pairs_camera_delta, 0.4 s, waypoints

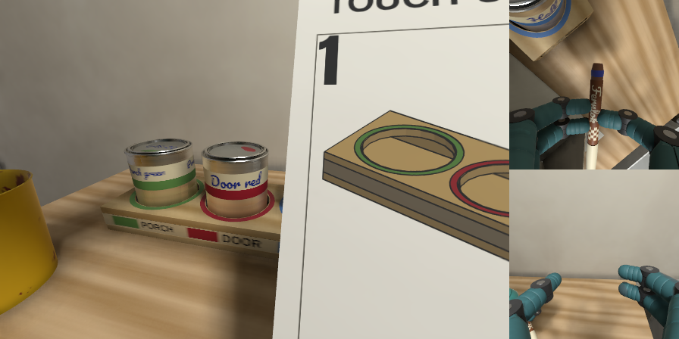R 427 -182 57, 13 -3 99, 99 4 -12, 66, tips 0 -49 146, 12 34 136, -12 35 138. L 257 -17 190, 21 85 48, 78 -44 44, 5, tips 0 12 127, 12 -11 130, -12 -11 130. Base. Head 28 22. Camera 214, 0 -93 -37

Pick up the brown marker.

R: position x=+0 y=+0 z=+0 grip=-23 thumb thumb_x=+0 thumb_y=+19 thumb_z=-16 index index_x=+0 index_y=-6 index_z=-6 middle middle_x=+0 middle_y=-7 middle_z=-7 | L: position x=+11 y=-89 z=-18 rotation rx=+16.2 ry=+26.3 rz=+1.7 grip=-5 thumb thumb_x=+0 thumb_y=-12 thumb_z=-7 index index_x=+0 index_y=+12 index_z=-6 middle middle_x=+0 middle_y=+12 middle_z=-6 | base forward=+0 left=+0 turn_left=+0.0
